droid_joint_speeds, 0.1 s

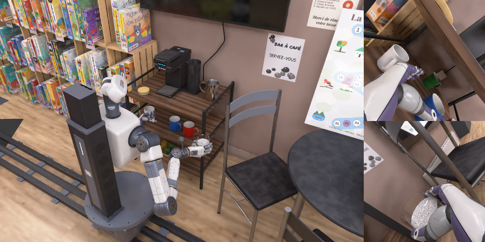R joints -23 34 -9 140 -40 -58 148, 462 -300 153, 94 28 -20, 29 -96 0, 79, tips 15 4 124, 21 100 126, 4 96 125, -13 96 122, -28 93 108. L joints -14 23 -20 127 -43 -31 149, 504 149 134, 75 -66 -1, -65 -75 5, 96, tips 15 12 123, 21 -106 124, 4 -106 125, -13 -107 122, -28 -104 102. Torso joints 275. Base. Camera -730 -1097 1358, 63 51 -59, 62 -78 -1

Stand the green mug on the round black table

[-0.02, -0.01, 0.00, -0.02, -0.03, 0.03, 0.03, 0.34, 0.000, 0.000, 0.000, 0.000, 0.000, 0.000, 0.000, 0.000, 0.000, 0.000, 0.000, 0.000, 0.000, 0.000, 0.000, 0.60, -0.34, 0.12, -0.75, 0.13, 0.27, -0.09, 0.00, 0.000, 0.000, 0.000, 0.000, 0.000, 0.000, 0.000, 0.000, 0.000, 0.000, 0.000, 0.000, 0.000, 0.000, 0.000, 0.010, 0.000, 0.000, 0.00]
